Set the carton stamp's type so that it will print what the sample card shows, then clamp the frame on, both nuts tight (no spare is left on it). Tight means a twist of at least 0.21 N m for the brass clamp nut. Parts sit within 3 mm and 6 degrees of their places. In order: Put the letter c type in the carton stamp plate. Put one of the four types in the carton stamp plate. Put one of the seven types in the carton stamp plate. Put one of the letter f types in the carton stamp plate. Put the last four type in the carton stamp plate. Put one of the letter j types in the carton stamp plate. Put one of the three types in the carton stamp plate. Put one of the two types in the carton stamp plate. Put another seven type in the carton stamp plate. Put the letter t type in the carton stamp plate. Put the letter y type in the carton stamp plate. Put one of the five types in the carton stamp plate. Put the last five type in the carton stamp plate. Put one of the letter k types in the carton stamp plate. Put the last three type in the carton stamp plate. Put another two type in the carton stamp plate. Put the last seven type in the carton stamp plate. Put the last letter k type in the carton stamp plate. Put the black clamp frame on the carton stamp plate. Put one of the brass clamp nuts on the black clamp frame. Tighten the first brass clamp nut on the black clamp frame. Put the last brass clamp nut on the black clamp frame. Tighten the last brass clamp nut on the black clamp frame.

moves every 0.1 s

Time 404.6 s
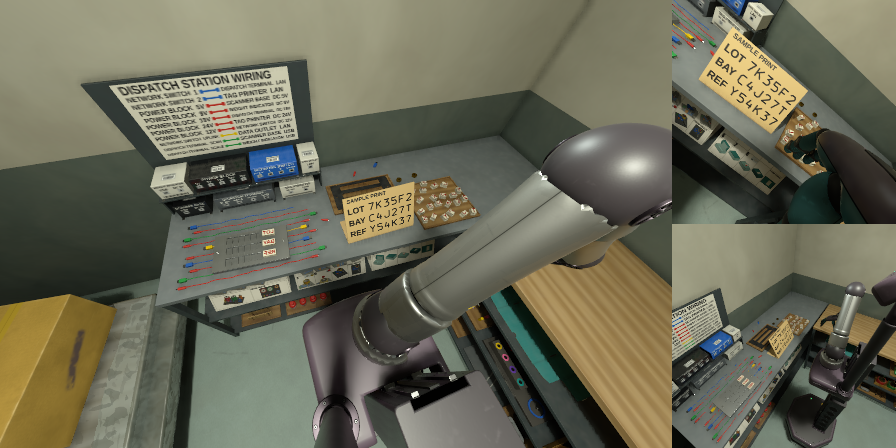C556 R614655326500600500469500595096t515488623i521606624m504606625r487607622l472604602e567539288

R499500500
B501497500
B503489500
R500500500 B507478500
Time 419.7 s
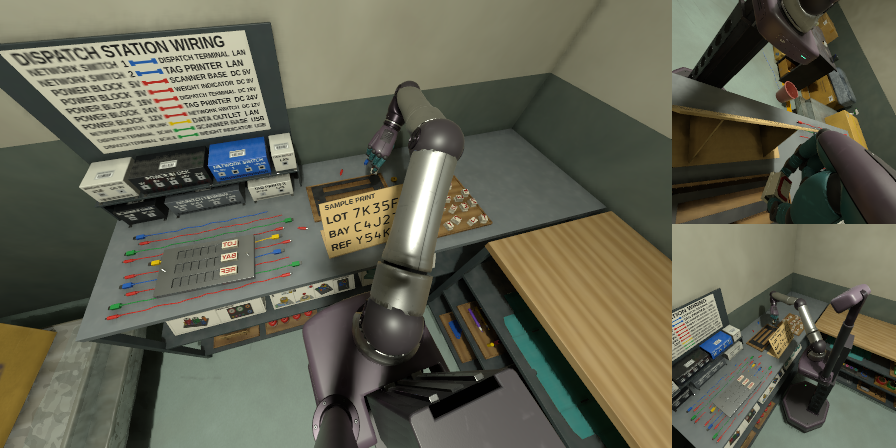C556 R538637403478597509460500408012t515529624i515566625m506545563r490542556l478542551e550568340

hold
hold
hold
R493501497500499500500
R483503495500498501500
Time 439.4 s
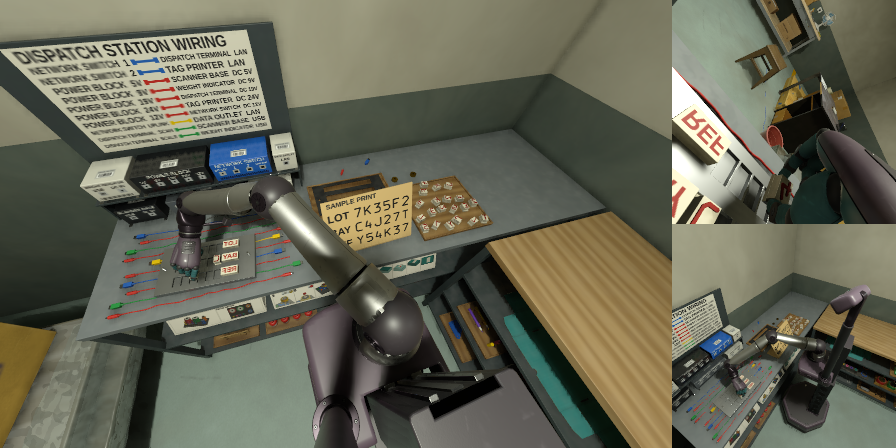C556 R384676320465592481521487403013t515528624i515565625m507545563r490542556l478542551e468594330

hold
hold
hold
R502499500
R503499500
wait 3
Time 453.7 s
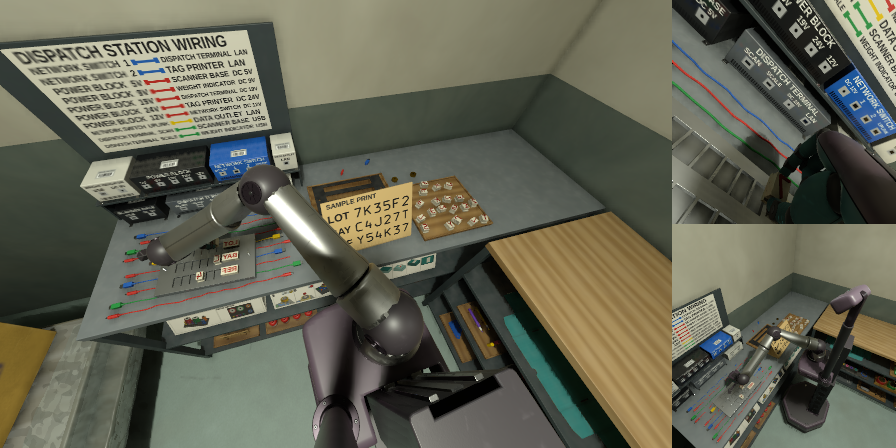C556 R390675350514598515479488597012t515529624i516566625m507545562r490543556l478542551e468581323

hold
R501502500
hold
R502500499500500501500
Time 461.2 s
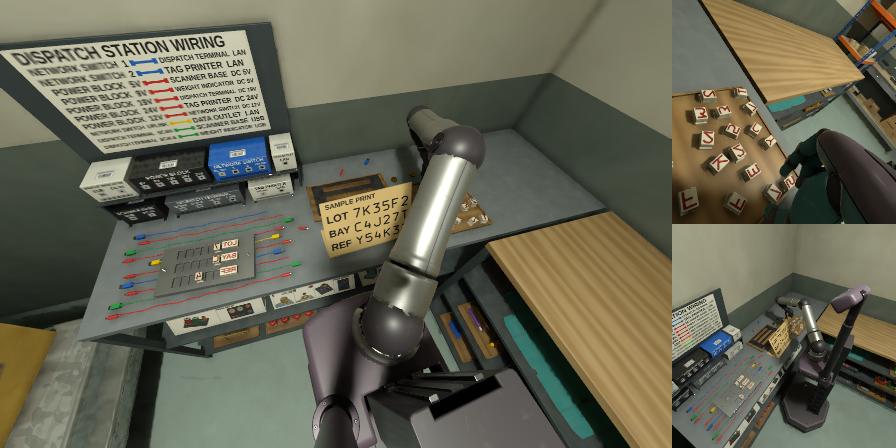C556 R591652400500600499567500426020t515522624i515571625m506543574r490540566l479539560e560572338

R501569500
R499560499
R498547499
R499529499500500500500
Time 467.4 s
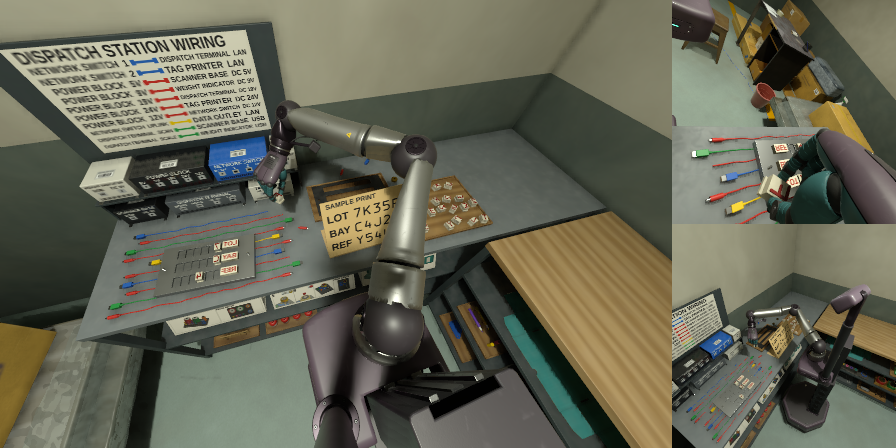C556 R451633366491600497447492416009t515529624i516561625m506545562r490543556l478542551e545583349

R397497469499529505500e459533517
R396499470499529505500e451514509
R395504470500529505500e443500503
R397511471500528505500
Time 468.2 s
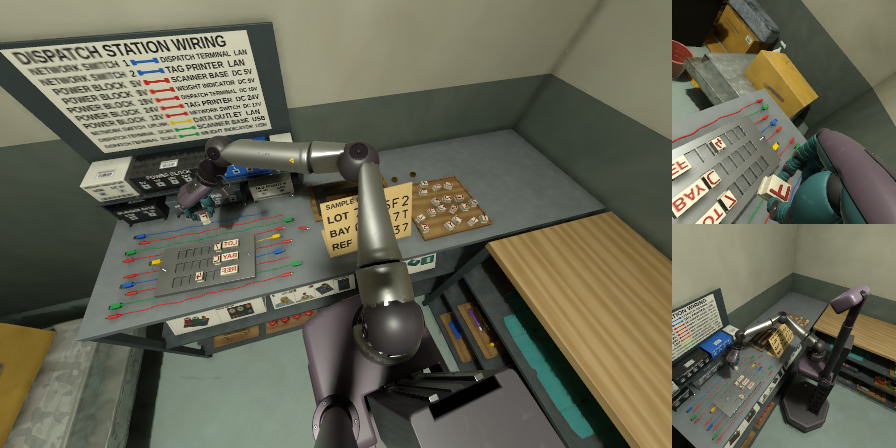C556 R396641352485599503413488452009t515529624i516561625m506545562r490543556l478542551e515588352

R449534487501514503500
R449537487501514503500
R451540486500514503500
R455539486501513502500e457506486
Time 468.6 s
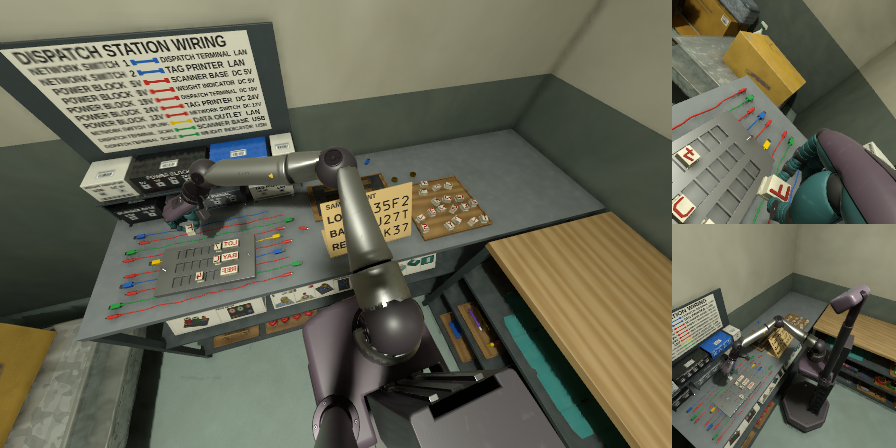C556 R381652348484598506407487465009t515529624i516561625m506545562r490543556l478542551e502590349

R468529488501510502500e467502488
R481517493e479500491
Re491500496
hold
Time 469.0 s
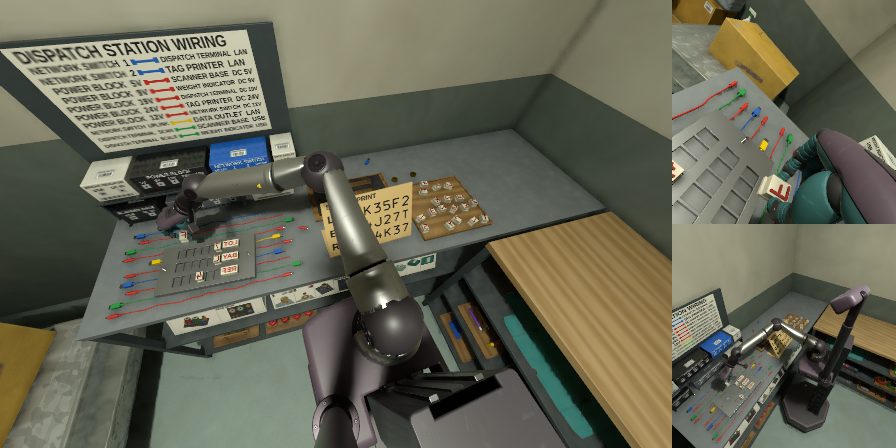C556 R374658346483598508405486471009t515529624i516561625m506545562r490543556l478542551e495590347

hold
R501500499
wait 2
R503499499
hold
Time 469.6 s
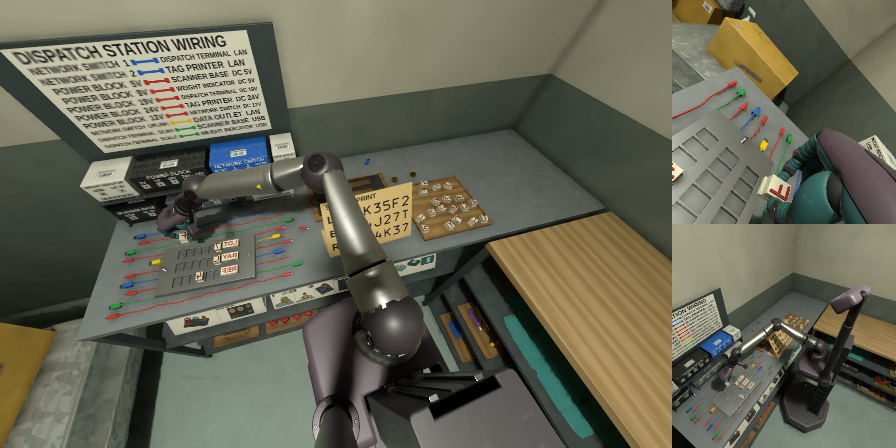C556 R374658346483598508405486471009t515529624i516561625m506545562r490543556l478542551e494591347

hold
hold
R502499500
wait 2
R486524496500504501500
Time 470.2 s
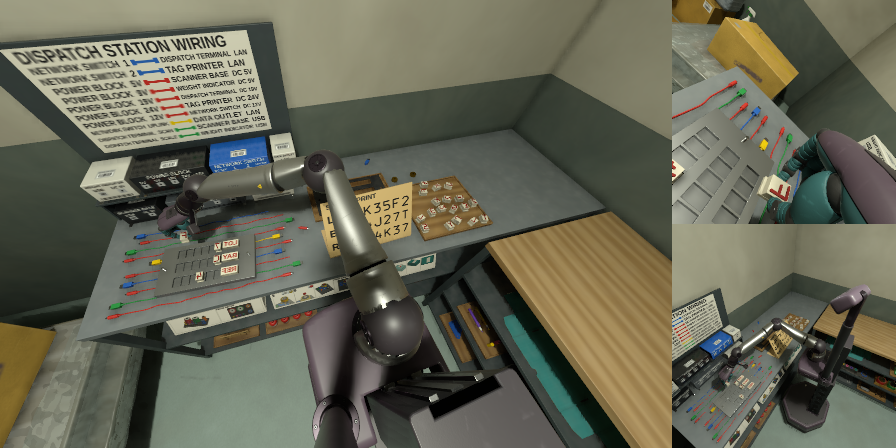C556 R374658346483598508405486471009t515529624i516561625m506545562r490543556l478542551e495590347

R473546493500508501500
R471557492500508501500
R478550493
R490532496
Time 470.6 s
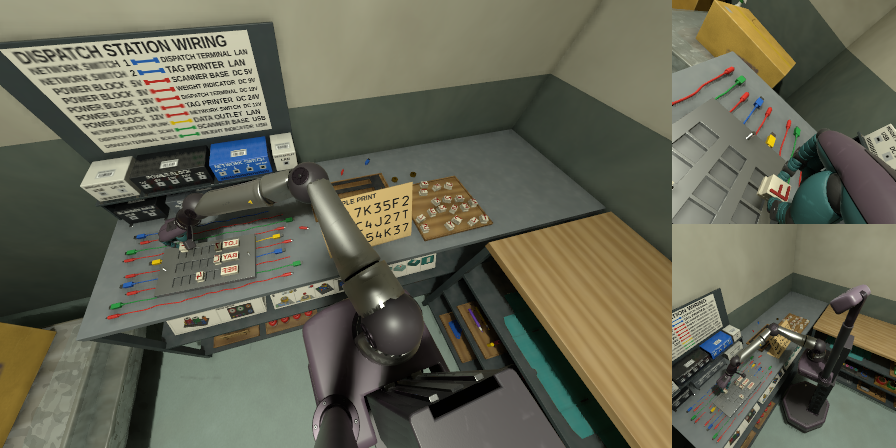C556 R367674344483598509404485478009t515529624i516561625m506545562r490543556l478542551e486597344

hold
hold
hold
hold
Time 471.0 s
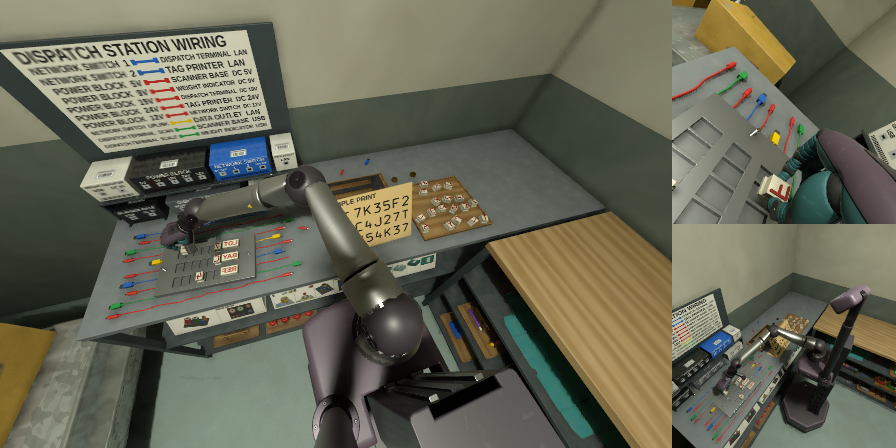C556 R366677344482598509404485479009t515529624i516561625m506545562r490543556l478542551e484599343

hold
R500504500500501500500
R499508501499502500500
R498511501
R499510500
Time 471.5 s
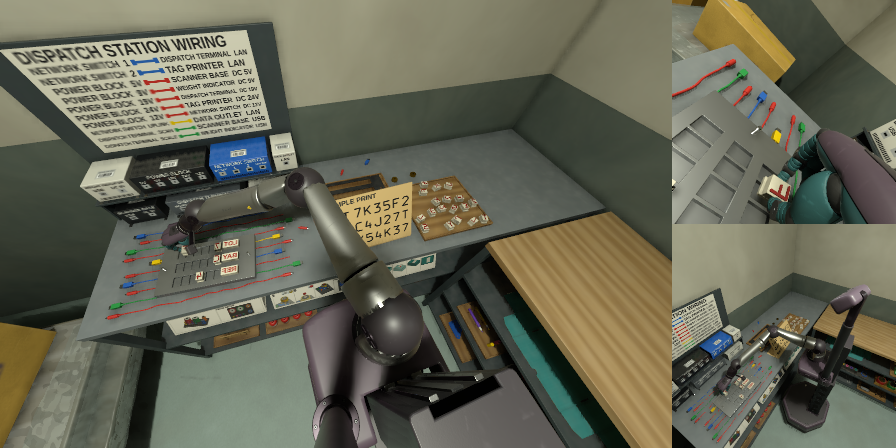C556 R365679345483598509403485480009t515529624i516561625m506545562r490543556l478542551e483601343

R500508499
R502507499
R504505497
R506503496
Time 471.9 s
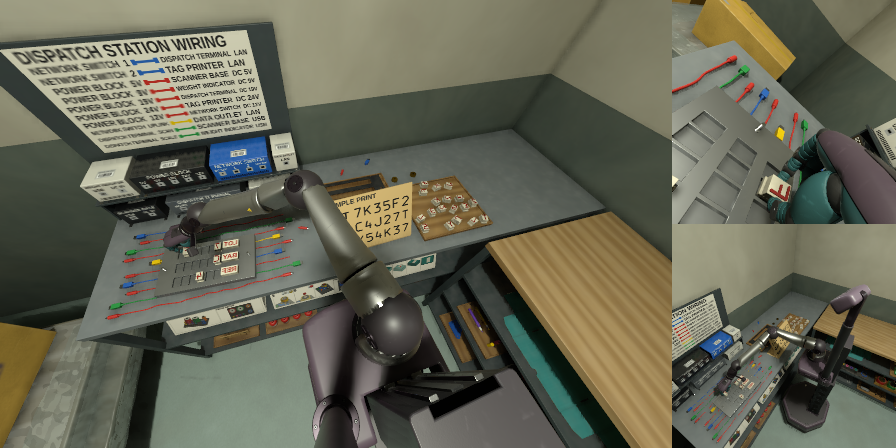C556 R365681344483598508403485480009t515529624i516561625m506545562r490543556l478542551e483602343

R505501495498500496500
R502501497496500492500
R498504500493500487500
R495506502492500484500
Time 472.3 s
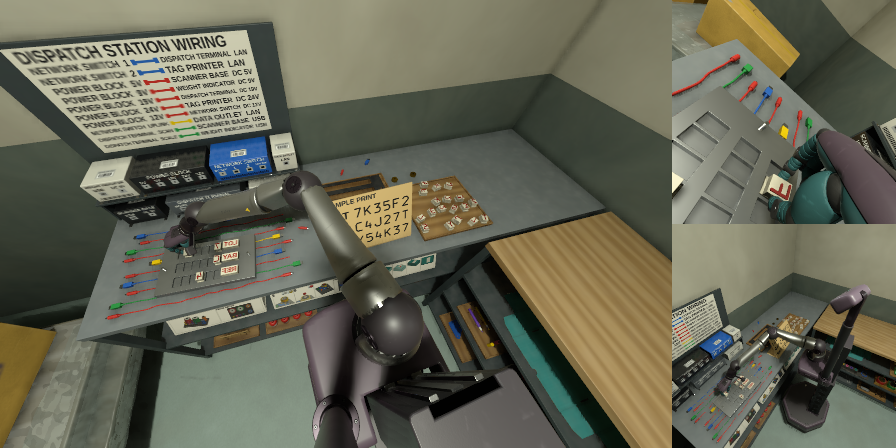C556 R366682344488599505402490481008t514531624i515562625m506545562r490543556l478542551e481603342

R496506501493500487500
hold
hold
hold
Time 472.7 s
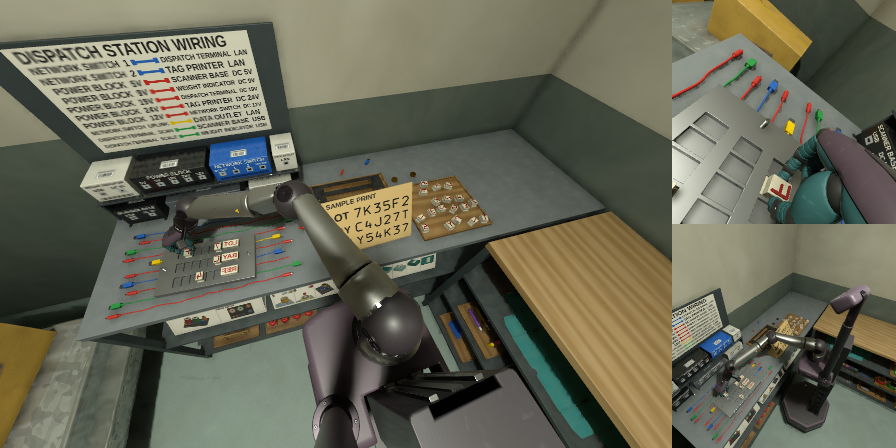C556 R365683344499600500402499482008t515530624i515562625m506545562r490543556l478542551e476607339

R501500499500500499500
hold
hold
hold
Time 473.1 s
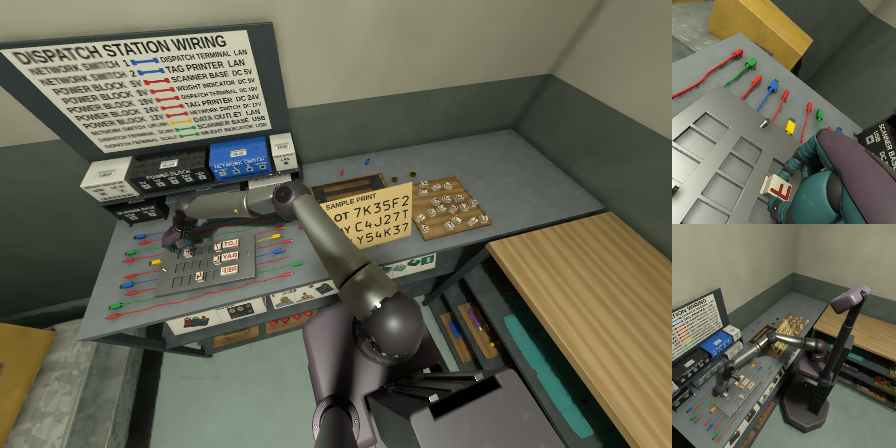C556 R365683344500600499402500482009t514530624i515562625m506545562r490543556l478542551e475607339

R502500498t501512496i502487496
Rt501504499i501496499
R502499498t500499500i500501500
R502498498t500497500i500503500
R502493498t501495500i500505500
R502486499t501489500i500512499m500499505r500498504l501498504
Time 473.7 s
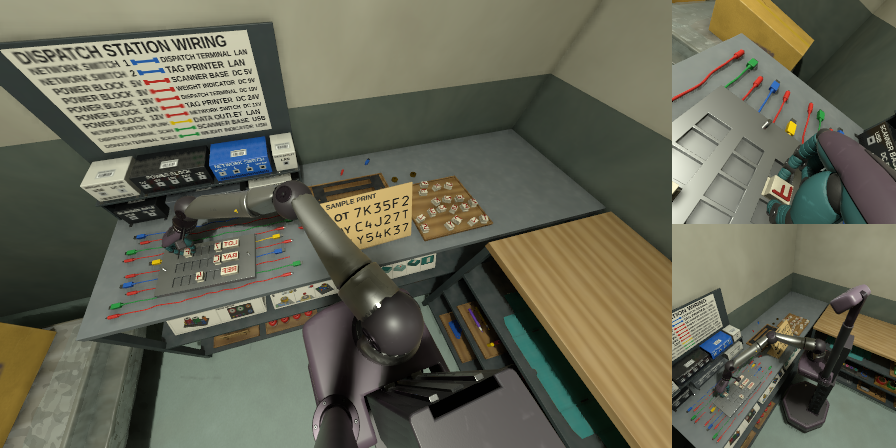C556 R365683344500600499402500481013t514527624i515565625m506545562r490543556l478542551e475606339

R503478501500499500500t501492500i500510500m500499506r500499503l500499503
R507473504500497500500i500506500m500500506r500498506l501498506
R519475511500490500500t500499500m500500506r500499504l500499503
R534480518500481501500m500500505r500500504l500500503
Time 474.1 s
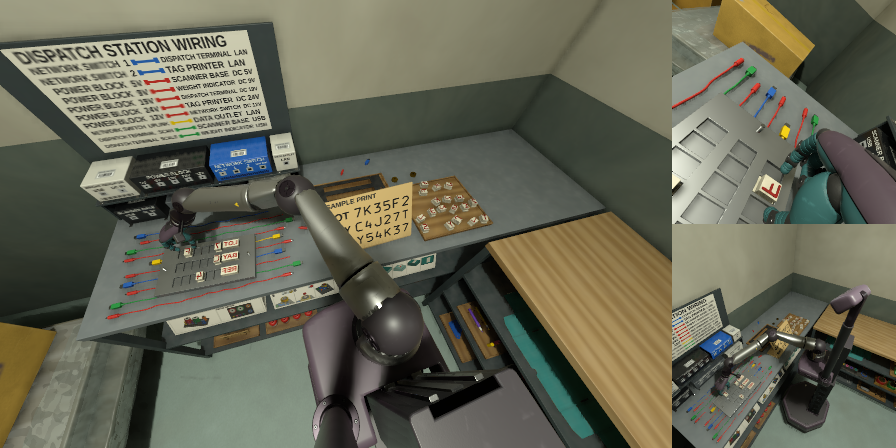C556 R368676346501600500403500477025t515519624i515575625m506544571r490541562l478539557e478603340

R554487528500470500500m500499504r500500502l500500502
R570492536500461501500r500500502
R582496542500456501500r500500502l501500502
R588498545500454501500r500500502
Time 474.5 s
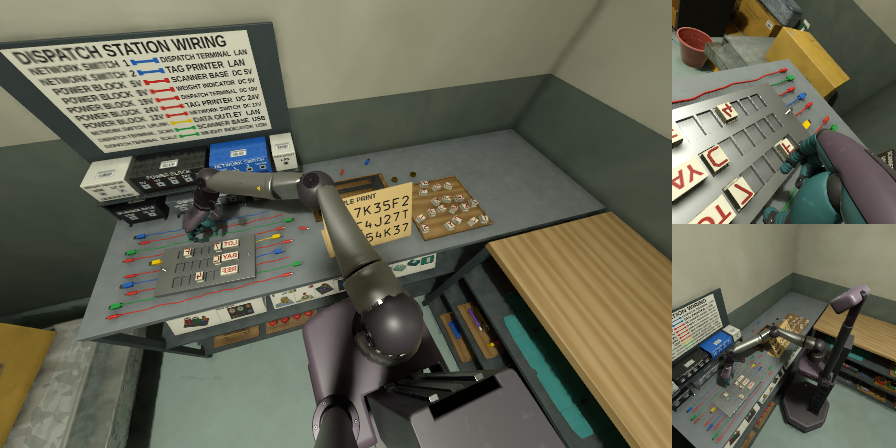C556 R388674356500600501419500442025t515519624i515575625m506543574r490541565l479539559e490607347

R591499546500453501500r500499501
R592500545500453500500r500499501
R592499543500454500500
R592499540499456500500
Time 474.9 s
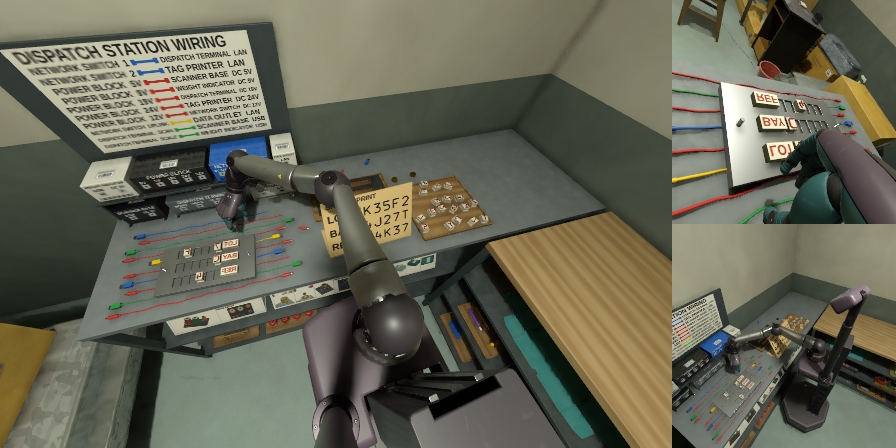C556 R415674370499600502455501411025t515519624i515575625m506543574r490540566l479540559e500611352

R591498539499457500500
R590498538499458499500
R590498538500458499500
R591497537500460499500
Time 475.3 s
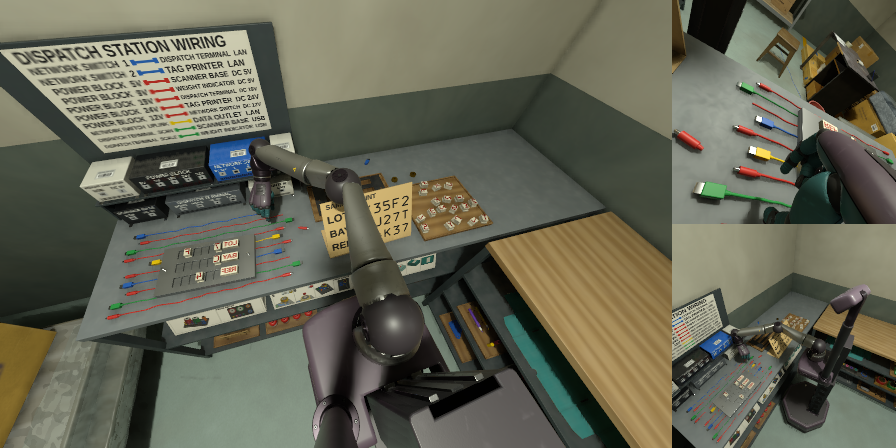C556 R438674380498600501492501400025t515519624i515575625m506543574r490540566l479540559e507611354

R592497536500461499500
R593497536499462499500e530486504
R593498536499463499500e529477502
R595498536499463499500e530471500
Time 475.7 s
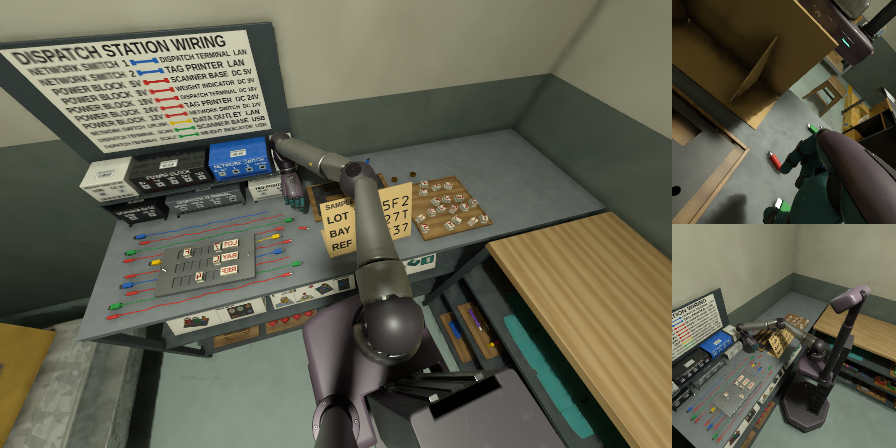C556 R465673390497600500532501405025t515519624i515575625m506543574r490540566l479540559e516607355

R596499534500465500500e532465499
R597500532499466500500
R597500531499467500500
R597499531499468499500
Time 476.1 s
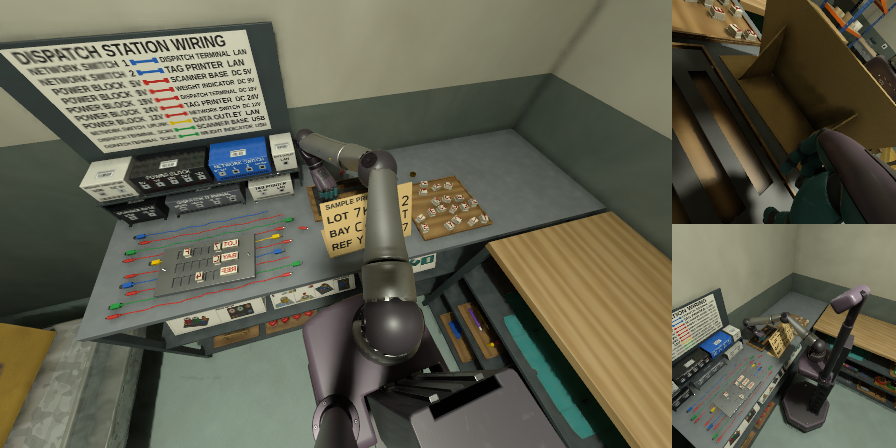C556 R498673402497600498567501426025t515519624i515575625m506543574r490540566l479540559e528597355

R596499532500469499500
R596499532500470499500
R595500532500471499500
R595501531500472499500
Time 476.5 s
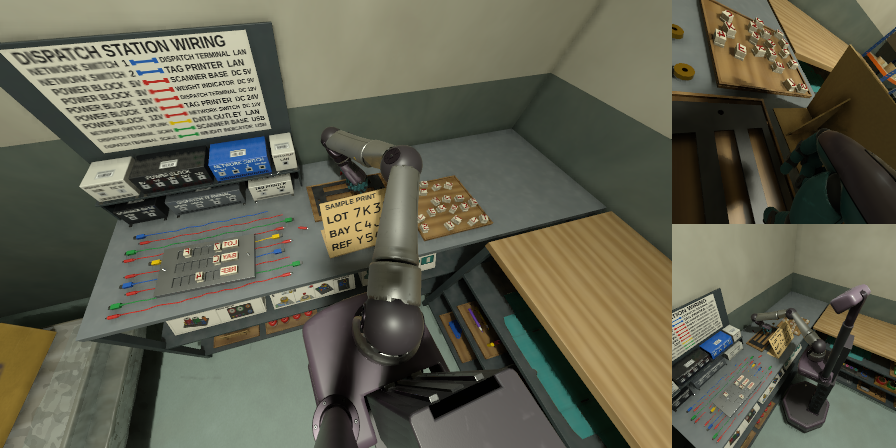C556 R523673410497600497585500447025t515519624i515575625m506543574r490540566l479540559e541592352

R595500530500473500500
R595498529500474500500
R595498527500475500500
R595499526500476499500
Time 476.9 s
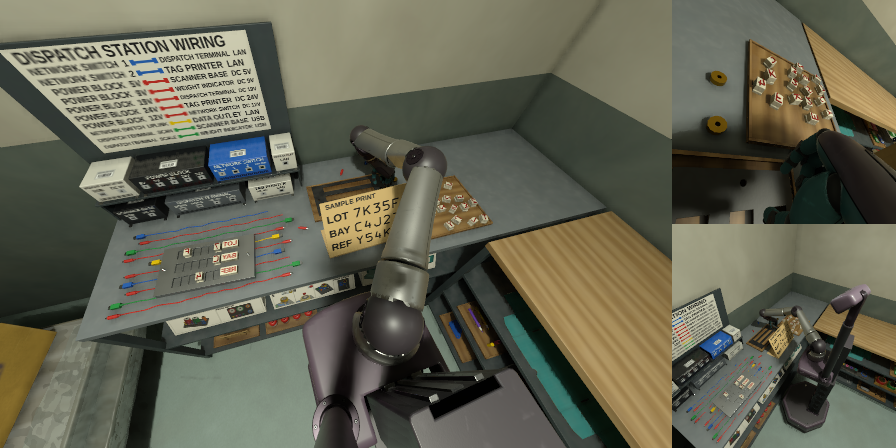C556 R555673420498600495597501475025t515519624i515575625m506543574r490540566l479540559e554590349

R595499524500477499500
R595499523500478499500
R594500521500479499500
R591502519500481499500
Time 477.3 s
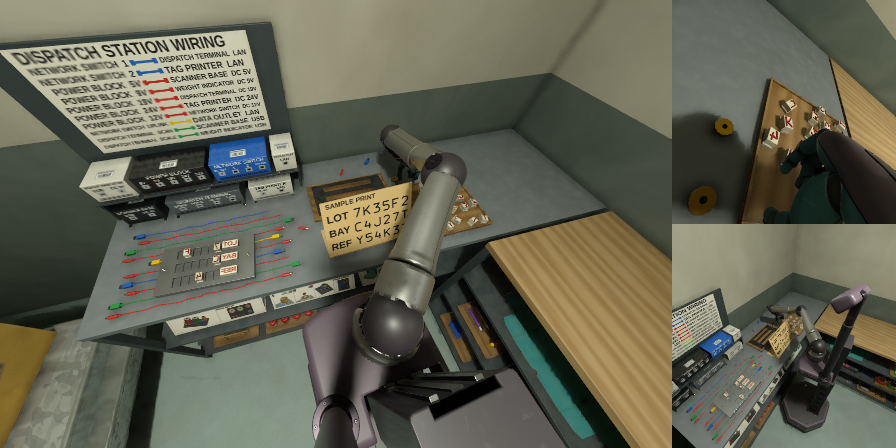C556 R583673427499600493600501498025t515519624i515575625m506543574r490540566l479540559e564592345

R577506515501484499500
R561511512501488499500
R539513507
R522512503
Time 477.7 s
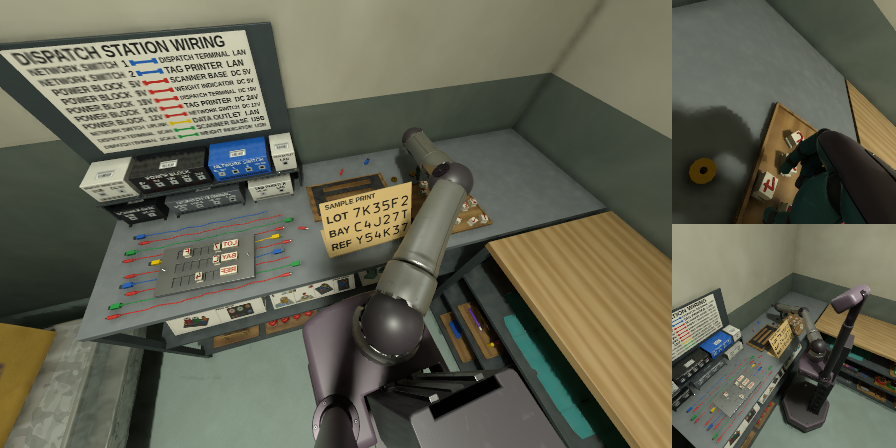C556 R601676430500600493600500510025t515519624i515575625m506543574r490540566l479540559e570598343

R509508500
R503504499501499500500
hold
R500500499
